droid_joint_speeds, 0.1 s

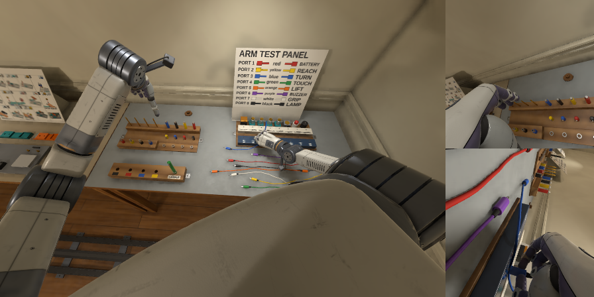R joints -19 53 -17 87 62 14 -82, 474 -476 51, 73 -50 -47, 58 82 3, 0, tips 14 37 105, 18 58 108, 7 45 63, -10 43 56, -22 41 51. L joints 64 7 -53 88 25 -99 53, 625 -13 355, 0 0 -100, -100 0 0, 96, tips 15 12 123, 21 -106 124, 4 -106 125, -13 -107 122, -28 -104 102. Torso joints 844. Base. Camera 112 -32 742, 48 -25 -84, -46 -89 0

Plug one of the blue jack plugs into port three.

[-0.02, 0.00, 0.02, 0.02, 0.01, -0.01, -0.01, 1.00, 0.000, 0.000, 0.000, 0.000, 0.000, 0.000, 0.000, 0.000, 0.000, 0.000, 0.000, 0.000, 0.000, 0.000, 0.000, 0.00, 0.00, 0.00, 0.00, 0.00, 0.00, 0.00, 0.00, 0.000, 0.000, 0.000, 0.000, 0.000, 0.000, 0.000, 0.000, 0.000, 0.000, 0.000, 0.000, 0.000, 0.000, 0.000, 0.001, 0.000, 0.000, 0.00]
